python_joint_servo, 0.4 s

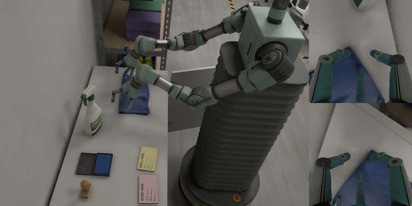R joints 47 15 -36 66 52 -89 -133, 694 -181 901, 47 4 -88, -88 -8 -47, 57, tips 0 -36 146, 32 18 146, -32 18 146. L joints 41 -8 -19 66 145 93 -1, 682 63 902, 53 4 -85, 85 7 53, 56, tips 0 36 146, 31 -18 146, -31 -18 146. Torso joints 483. Camera 522 1120 1929, -1 -72 -69, -100 -4 6
right.servo_j([0.827, 0.254, -0.624, 1.157, 0.904, -1.552, -2.329])
right.gripper.move(0.057)
right.move_thumb(0.000, -0.036, 0.146)
right.move_index(0.032, 0.018, 0.146)
right.move_middle(-0.032, 0.018, 0.146)
left.servo_j([0.710, -0.148, -0.335, 1.150, 2.524, 1.622, -0.025])
left.gripper.move(0.056)
left.move_thumb(0.000, 0.036, 0.146)
left.move_index(0.031, -0.018, 0.146)
left.move_middle(-0.031, -0.018, 0.146)
torso.move(0.483)

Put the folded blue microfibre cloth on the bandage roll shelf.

right.servo_j([0.816, 0.254, -0.635, 1.122, 0.887, -1.485, -2.371])
left.servo_j([0.703, -0.162, -0.318, 1.097, 2.525, 1.554, 0.009])
left.move_middle(-0.032, -0.019, 0.147)
